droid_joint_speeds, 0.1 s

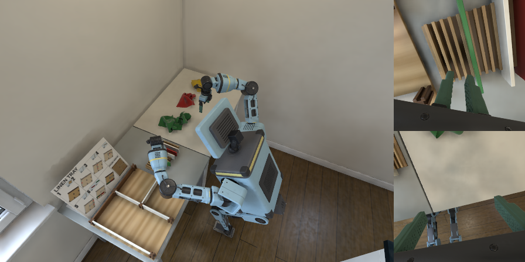R joints 10 144 48 89 138 -98 37, 474 -266 1120, 0 0 -100, 0 -100 0, 110. L joints 130 28 -82 78 -87 101 24, 606 166 904, 0 0 -100, -46 -89 0, 19. Torso joints 282. Base. Camera 51 791 2191, 26 -59 -77, -89 -45 4

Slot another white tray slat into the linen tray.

[0.00, 0.00, 0.00, 0.00, 0.00, 0.00, 0.00, 0.00, 0.02, -0.42, -0.02, -0.40, -0.03, -0.02, 0.72, 0.82, 0.000, 0.000, 0.000, 0.00]
